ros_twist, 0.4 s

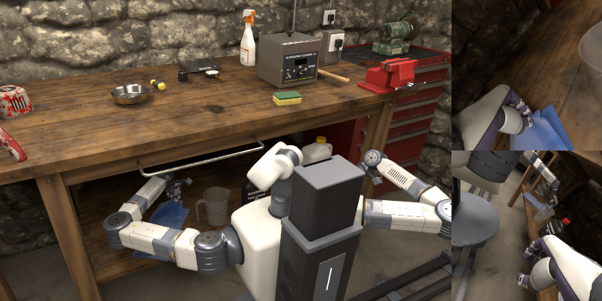R 198 -394 620, 0 -2 -100, 50 87 -1, 30, tips 15 24 125, 21 70 126, 4 69 125, -13 70 121, -28 72 109. L 645 167 505, 0 0 -100, -86 52 0, 0, tips 13 -36 125, 17 -51 126, 4 -51 126, -13 -47 122, -28 -49 109. Base. Camera -574 456 1477, 79 -35 -50, -41 -91 -2

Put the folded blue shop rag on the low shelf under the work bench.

right_twist: {linear: {x: 0.000, y: 0.000, z: 0.000}, angular: {x: 0.00, y: 0.00, z: 0.00}}
right_gripper: {position: 0.030}
right_thumb: {thumb_x: 0.000, thumb_y: 0.000, thumb_z: 0.000}
right_index: {index_x: 0.000, index_y: 0.000, index_z: 0.000}
right_middle: {middle_x: 0.000, middle_y: 0.000, middle_z: 0.000}
right_ring: {ring_x: 0.000, ring_y: 0.000, ring_z: 0.000}
right_little: {little_x: 0.000, little_y: 0.000, little_z: 0.000}
left_twist: {linear: {x: -0.014, y: -0.016, z: -0.003}, angular: {x: 0.00, y: -0.01, z: -0.01}}
left_gripper: {position: 0.000}
left_thumb: {thumb_x: 0.000, thumb_y: 0.000, thumb_z: 0.000}
left_index: {index_x: 0.000, index_y: 0.000, index_z: 0.000}
left_middle: {middle_x: 0.000, middle_y: 0.000, middle_z: 0.000}
left_ring: {ring_x: 0.000, ring_y: 0.000, ring_z: 0.000}
left_little: {little_x: 0.000, little_y: 0.000, little_z: 0.000}
cmd_vel: {linear: {x: 0.000, y: 0.000}, angular: {z: 0.000}}
